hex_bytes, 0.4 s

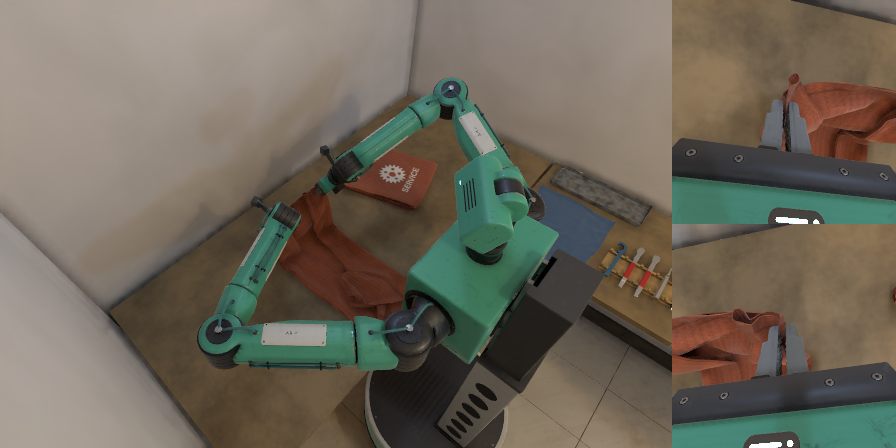R -89 1047 987, -48 82 30, 63 9 77, 6. L -241 1047 816, -34 82 45, 73 -8 68, 4. Base. Camera 1242, -3 78 62, 100 3 0

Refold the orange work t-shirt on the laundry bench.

76A7D15437F98517F2EF776C84E54E7FE857814FFF800800800
